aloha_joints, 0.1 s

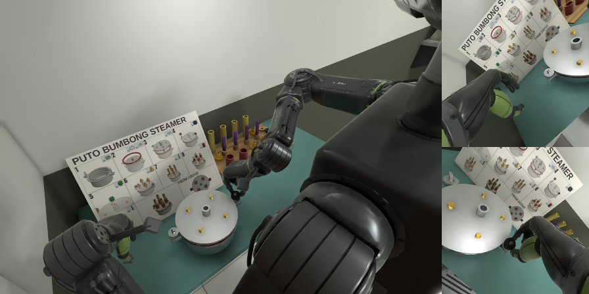R joints 83 10 -106 124 39 -93 110, 345 41 925, 0 0 -100, 99 16 0, 7, tips 8 31 124, 17 62 124, 6 44 70, -10 41 62, -21 41 56. L joints 6 27 31 126 52 -108 -19, 370 366 971, 0 0 -100, -93 36 0, 36, tips 15 -21 124, 24 -72 125, 7 -72 125, -10 -40 66, -21 -39 60. Torso joints 463. Base. Camera 11 356 1470, 61 -49 -62, -66 -75 -6
[0.108, 0.477, 0.548, 2.200, 0.901, -1.884, -0.337, 0.37, 0.015, -0.021, 0.124, 0.024, -0.072, 0.125, 0.007, -0.072, 0.125, -0.010, -0.040, 0.066, -0.021, -0.039, 0.060, 1.444, 0.178, -1.845, 2.171, 0.681, -1.619, 1.913, 0.07, 0.008, 0.031, 0.124, 0.017, 0.062, 0.124, 0.006, 0.044, 0.070, -0.010, 0.041, 0.062, -0.021, 0.041, 0.056, 0.463, 0.000, 0.000, 0.000]

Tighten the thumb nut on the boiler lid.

[0.107, 0.477, 0.549, 2.197, 0.902, -1.883, -0.339, 0.37, 0.015, -0.021, 0.124, 0.024, -0.072, 0.125, 0.007, -0.072, 0.125, -0.010, -0.041, 0.066, -0.021, -0.039, 0.060, 1.444, 0.170, -1.841, 2.164, 0.683, -1.620, 1.915, 0.06, 0.017, 0.027, 0.125, 0.015, 0.068, 0.125, 0.006, 0.044, 0.070, -0.010, 0.041, 0.063, -0.021, 0.041, 0.056, 0.463, 0.000, 0.000, 0.000]
